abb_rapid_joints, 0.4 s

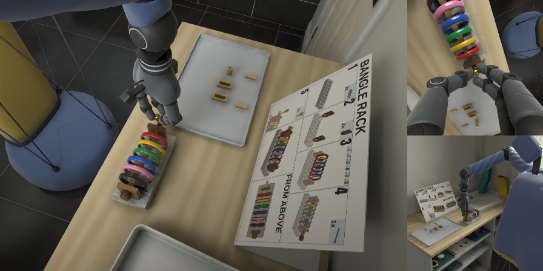R joints 105 33 -116 111 -69 9 11, 695 -137 111, -5 3 -100, -91 42 6, 1, tips 0 -14 177, 15 13 179, -15 5 176. Torso joints 702. Base. Camera 900 -469 678, -13 48 -86, 93 36 6
MoveAbsJ [105.0,32.9,-115.9,110.7,-68.7,8.7,10.9], vmax, fine, tool0;
g_MoveTo 0.8;
Set_thumb [0.0,-14.2,176.8];
Set_index [15.2,12.7,179.1];
Set_middle [-15.2,5.5,176.0];
Set_torso [701.6];
Set_base [0.0,0.0,0.0];

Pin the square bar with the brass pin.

MoveAbsJ [104.8,32.7,-115.8,110.5,-68.6,8.6,11.0], vmax, fine, tool0;
g_MoveTo 0.0;
Set_thumb [0.0,-7.0,174.0];
Set_index [15.2,1.0,174.3];
Set_middle [-15.2,5.3,176.0];
